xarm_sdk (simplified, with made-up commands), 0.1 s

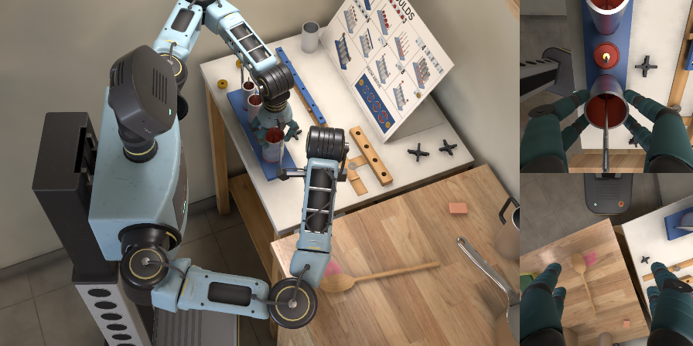R 411 -18 251, 0 0 -100, 0 100 0, 112, tips 19 -66 131, 19 66 131, -19 66 131, -19 -66 131. L 327 263 102, 0 0 -100, 93 36 0, 41, tips 19 29 131, 19 -29 131, -19 -29 130, -19 29 131. Base. Camera 271 -752 1550, 1 53 -85, 100 -1 0
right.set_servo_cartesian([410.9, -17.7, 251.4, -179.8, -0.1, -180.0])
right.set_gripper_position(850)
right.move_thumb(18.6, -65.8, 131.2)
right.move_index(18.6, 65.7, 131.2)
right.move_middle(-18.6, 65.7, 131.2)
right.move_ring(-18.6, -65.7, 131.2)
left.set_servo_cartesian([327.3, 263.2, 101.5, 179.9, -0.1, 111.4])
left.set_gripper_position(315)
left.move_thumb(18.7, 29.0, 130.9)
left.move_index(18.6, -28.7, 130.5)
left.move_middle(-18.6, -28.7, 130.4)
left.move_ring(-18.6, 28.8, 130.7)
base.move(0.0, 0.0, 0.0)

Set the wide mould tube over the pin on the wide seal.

right.set_servo_cartesian([411.1, -17.7, 251.3, -179.9, 0.0, -180.0])
left.set_servo_cartesian([327.6, 263.2, 101.3, 179.9, -0.1, 111.4])
left.set_gripper_position(352)
left.move_thumb(18.7, 33.0, 130.9)
left.move_index(18.6, -31.9, 130.9)
left.move_middle(-18.6, -31.9, 130.7)
left.move_ring(-18.6, 31.8, 130.7)
base.move(0.0, -0.1, 0.0)
